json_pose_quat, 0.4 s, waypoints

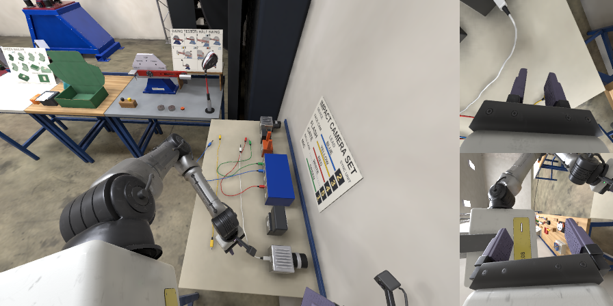R 307 -10 1275, -60 78 -19, 34 4 -94, 94. L 249 182 901, 9 -31 -95, -95 -32 1, 34. Base. Head 69 52. Camera 187 70 1665, 22 58 -78, 93 -36 0
{"right": {"position": [0.307, -0.010, 1.275], "rotation": [0.627, -0.684, -0.355, 0.113], "gripper": 0.094}, "left": {"position": [0.249, 0.182, 0.901], "rotation": [0.099, 0.801, -0.577, 0.128], "gripper": 0.034}, "base": [0.000, 0.000, 0.000], "head": [1.200, 0.901]}

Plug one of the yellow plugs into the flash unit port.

{"left": {"position": [0.196, 0.229, 0.896], "rotation": [0.144, 0.649, -0.737, 0.122]}, "head": [1.198, 0.901]}
